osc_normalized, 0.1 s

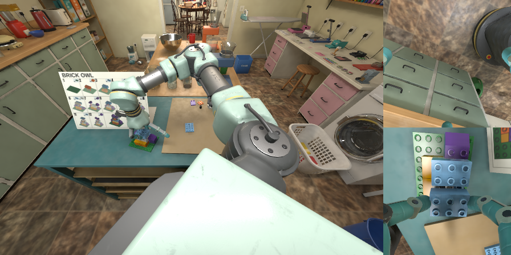R 467 -236 940, 2 -7 -100, -13 -99 6, 102, tips 0 -31 145, 26 21 149, -98 57 126. L 359 429 1095, 0 0 -100, 0 -100 0, 142, tips 0 82 147, 71 -41 147, -71 -41 147. Base. Head -54 50. Camera 71 -61 1433, 38 -52 -77, -81 -59 0

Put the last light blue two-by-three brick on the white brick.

[0.007, 0.004, -0.007, 0.000, 0.000, 0.000, -0.24, 0.000, 0.000, 0.000, 0.000, 0.000, 0.000, 0.000, 0.000, 0.000, 0.000, 0.000, 0.000, 0.000, 0.000, 0.000, -1.00, 0.000, 0.000, 0.000, 0.000, 0.000, 0.000, 0.000, 0.000, 0.000, 0.000, 0.000, 0.000, 0.000, 0.000]
